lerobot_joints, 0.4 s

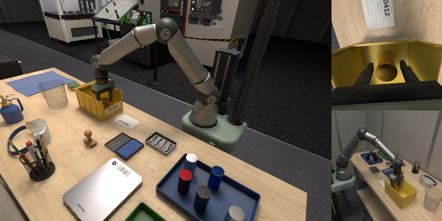R joints 45 33 -14 92 9 57 27, 357 -453 68, 0 0 -100, 100 2 0, 62. Torso joints 505. Camera 834 303 578, -68 -49 -55, -61 79 5
{"j1.pos": 44.9, "j2.pos": 32.5, "j3.pos": -14.1, "j4.pos": 91.6, "j5.pos": 9.1, "j6.pos": 57.1, "j7.pos": 27.0, "grip.pos": 57, "t1.pos": 505.5}

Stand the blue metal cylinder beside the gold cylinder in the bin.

{"j1.pos": 44.6, "j2.pos": 30.5, "j3.pos": -14.7, "j4.pos": 89.7, "j5.pos": 8.5, "j6.pos": 61.1, "j7.pos": 27.4, "grip.pos": 57, "t1.pos": 505.5}
